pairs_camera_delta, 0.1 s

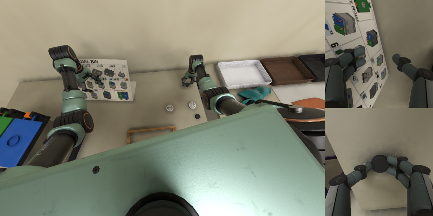R 208 -199 891, 0 41 91, -100 1 -1, 26, tips 0 -21 145, 12 23 146, -12 22 147. L -431 -135 687, 0 41 91, -32 86 -39, 51, tips 0 35 146, 12 -34 147, -12 -33 147. Base. Camera 749, 0 -42 -91

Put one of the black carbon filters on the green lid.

R: position x=+0 y=-3 z=-8 rotation rx=+0.0 ry=+0.1 rz=+0.0 grip=-15 thumb thumb_x=+0 thumb_y=+10 thumb_z=-3 index index_x=+0 index_y=-8 index_z=-2 middle middle_x=+0 middle_y=-9 middle_z=-2 | L: position x=+0 y=+0 z=+0 grip=+1 thumb thumb_x=+0 thumb_y=+0 thumb_z=+0 index index_x=+0 index_y=+1 index_z=+0 middle middle_x=+0 middle_y=+0 middle_z=+0 | base forward=+0 left=+0 turn_left=+0.0
